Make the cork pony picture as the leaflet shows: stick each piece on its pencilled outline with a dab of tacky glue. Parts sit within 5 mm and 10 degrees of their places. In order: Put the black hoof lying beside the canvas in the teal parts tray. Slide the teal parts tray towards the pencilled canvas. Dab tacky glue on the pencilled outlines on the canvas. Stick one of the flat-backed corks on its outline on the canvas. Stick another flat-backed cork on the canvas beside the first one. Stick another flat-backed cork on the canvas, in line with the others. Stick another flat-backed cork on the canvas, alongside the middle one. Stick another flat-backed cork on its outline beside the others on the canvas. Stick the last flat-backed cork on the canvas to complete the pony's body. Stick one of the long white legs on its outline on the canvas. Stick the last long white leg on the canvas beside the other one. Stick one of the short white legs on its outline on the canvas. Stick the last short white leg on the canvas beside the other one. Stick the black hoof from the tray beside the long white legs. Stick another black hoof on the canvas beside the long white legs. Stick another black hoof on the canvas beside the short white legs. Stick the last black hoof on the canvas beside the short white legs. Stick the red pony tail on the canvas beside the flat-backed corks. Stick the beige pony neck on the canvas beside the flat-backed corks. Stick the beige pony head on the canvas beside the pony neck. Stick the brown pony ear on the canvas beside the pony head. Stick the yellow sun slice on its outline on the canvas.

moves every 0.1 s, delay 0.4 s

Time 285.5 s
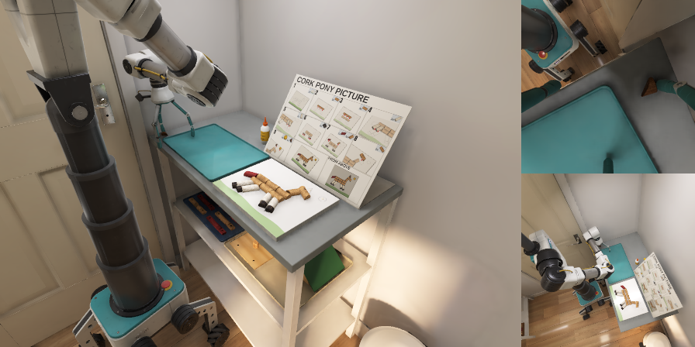C533 R413630514507600497535500593147t500420700i570540699m431540700e463558444

R498496501
R497492502
R497483502
R497478501
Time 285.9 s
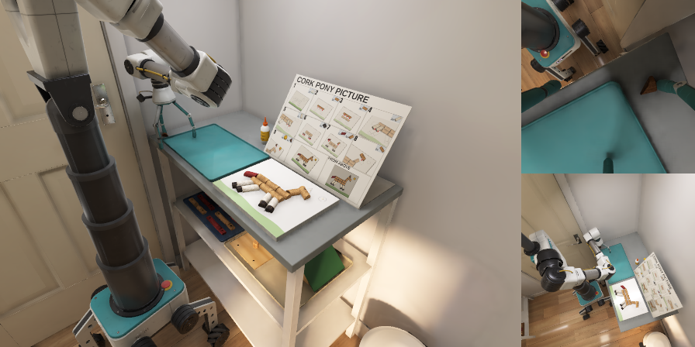C533 R414630512507600497536500593147t500420700i570540699m431540700e466558443

R498480501
R499488500
hold
hold
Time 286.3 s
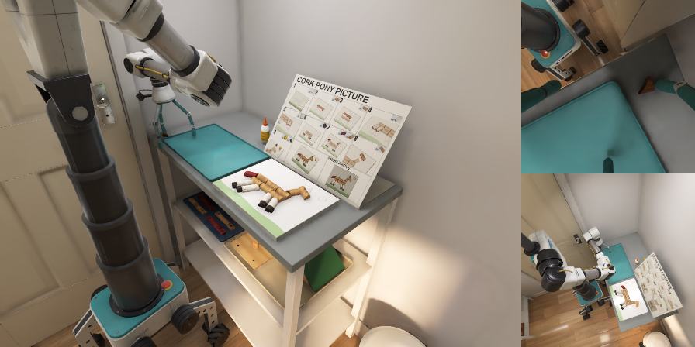C533 R414628513507600497536500593147t500420700i570540699m431540700e465557443

R499499500
hold
R498499501501500501500t500504499i494497500m504498499
R496499504501500503500t500510499i489494500m508495499
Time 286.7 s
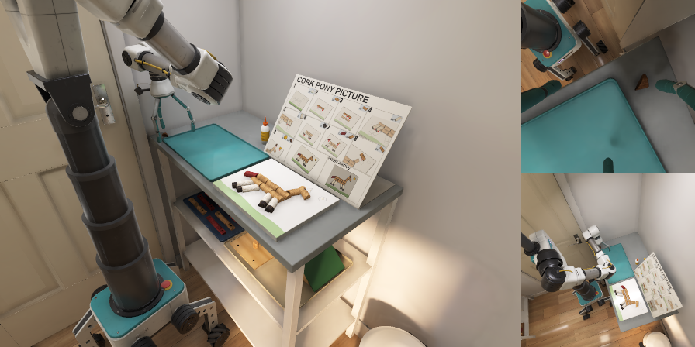C533 R414623513507600497535500594147t500420700i570540699m431540700e466556444

R493499507502500505500t500511500i489494501m510494500
R491499509502500506500t500513500i489494500m511494500
R489499511503500508500t500513500i489494500m511494500
R489500513504500509500t500512500i490494500m510494500
R488501514504500510500t500513500i489494500m511494500
R488502514504500511500t500512500i490494500m511494500
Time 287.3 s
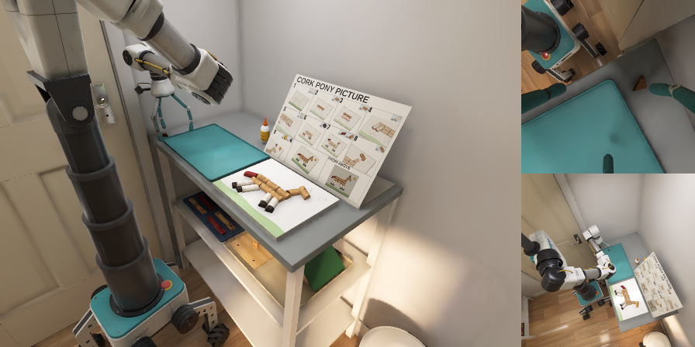C533 R413623514505600498536500593127t500430699i560534699m439536699e466556444

R488503514504500510500t500512500i490494500m510494500
R489504513504500510500t500512500i490494500m510494500
R490504512504500509500t500512500i490494500m510494500
R491504510503500508500t500512500i490494500m510494500
